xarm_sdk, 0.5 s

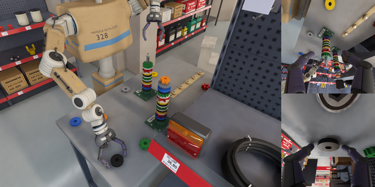R 620 -418 15, 57 -2 -82, 5 100 1, 74, tips 0 -46 146, 0 45 146. L 310 157 307, 29 -37 -88, 78 62 0, 74, tips 0 46 146, 0 -45 147. Base. Camera 987 -646 754, -53 55 -65, 71 70 1
right.set_servo_cartesian([619.9, -417.7, 15.1, 179.4, 35.0, 177.0])
right.set_gripper_position(497)
right.move_thumb(0.0, -45.7, 145.7)
right.move_index(0.0, 44.6, 146.5)
left.set_servo_cartesian([310.1, 156.5, 306.8, -179.9, 28.0, 128.7])
left.set_gripper_position(498)
left.move_thumb(0.0, 45.6, 146.1)
left.move_index(0.0, -44.9, 147.0)
base.move(0.0, 0.0, 0.0)

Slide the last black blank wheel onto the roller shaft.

right.set_servo_cartesian([619.8, -417.6, 14.2, 179.5, 34.9, 177.1])
right.set_gripper_position(270)
right.move_thumb(0.0, -31.1, 144.9)
right.move_index(0.0, 27.3, 145.2)
left.set_servo_cartesian([310.3, 156.5, 306.7, -179.9, 27.9, 128.7])
left.move_thumb(0.0, 45.7, 146.1)
left.move_index(0.0, -45.4, 146.8)
